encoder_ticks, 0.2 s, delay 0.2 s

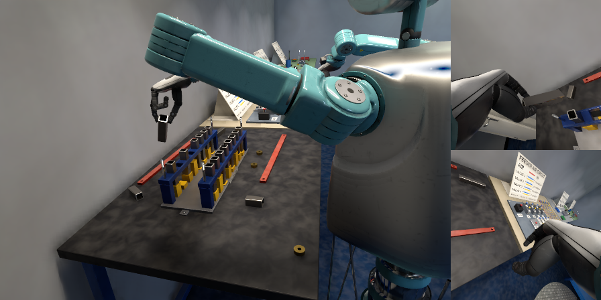R joints 98 61 -77 116 -120 91 -109, 519 -304 220, 0 0 -100, 94 -34 0, 28, tips 15 17 124, 15 76 126, 6 44 74. L joints 135 44 -123 102 -111 105 -76, 522 383 277, -4 29 -96, -48 -84 -24, 9, tips 16 -30 124, 16 -64 125, 7 -45 62. Torso joints 301. Base. Camera -242 666 502, 78 -49 -39, -56 -82 -8
3158,2739,1173,3365,684,3084,812,28,15,17,124,15,76,126,6,44,74,3580,2552,648,3212,782,3248,1182,9,16,-30,124,16,-64,125,7,-45,62,301,0,0,2048

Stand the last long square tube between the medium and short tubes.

3158,2739,1173,3366,684,3084,812,28,15,17,124,15,76,126,6,44,74,3580,2554,647,3305,691,3169,1143,0,18,-59,112,21,-34,111,7,-45,62,301,0,0,2048
